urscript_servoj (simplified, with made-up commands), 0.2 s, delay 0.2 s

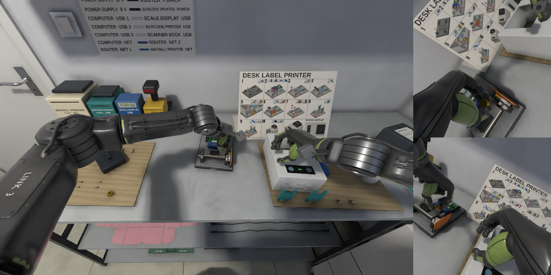R joints 94 77 -103 131 42 -43 74, 462 -230 972, 23 26 -94, 96 8 26, 29, tips 15 25 125, 23 69 125, 6 69 125, -10 40 66, -22 39 59. L joints 84 14 -93 86 57 -57 49, 548 -63 911, 2 -1 -100, -85 53 -2, 12, tips 17 -34 124, 24 -60 125, 7 -61 125, -10 -40 62, -21 -40 56. Torso joints 406. Base. Head 0 43. Camera 105 -2 1380, 72 0 -69, 0 -100 0
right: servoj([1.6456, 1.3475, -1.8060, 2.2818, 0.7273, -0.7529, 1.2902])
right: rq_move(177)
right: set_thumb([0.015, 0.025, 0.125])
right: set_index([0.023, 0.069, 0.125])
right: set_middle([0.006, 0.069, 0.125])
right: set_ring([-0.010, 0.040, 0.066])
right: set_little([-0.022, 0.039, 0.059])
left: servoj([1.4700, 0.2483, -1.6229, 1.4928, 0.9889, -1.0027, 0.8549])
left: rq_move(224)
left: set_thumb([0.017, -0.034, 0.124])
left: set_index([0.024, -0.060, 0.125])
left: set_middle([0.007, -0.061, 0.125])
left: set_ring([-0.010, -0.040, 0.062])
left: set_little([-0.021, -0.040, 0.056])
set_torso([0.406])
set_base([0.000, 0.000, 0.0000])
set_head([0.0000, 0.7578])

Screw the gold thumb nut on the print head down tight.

right: servoj([1.6442, 1.3483, -1.8069, 2.2813, 0.7254, -0.7514, 1.2906])
right: set_middle([0.006, 0.068, 0.125])
right: set_little([-0.021, 0.039, 0.060])
left: servoj([1.4279, 0.2644, -1.5372, 1.2843, 1.5579, -0.8669, -0.1900])
left: rq_move(255)
left: set_thumb([0.016, -0.046, 0.120])
left: set_index([0.023, -0.055, 0.123])
left: set_middle([0.006, -0.055, 0.122])
left: set_ring([-0.010, -0.041, 0.058])
left: set_little([-0.021, -0.040, 0.054])
set_base([0.000, 0.000, 0.0001])
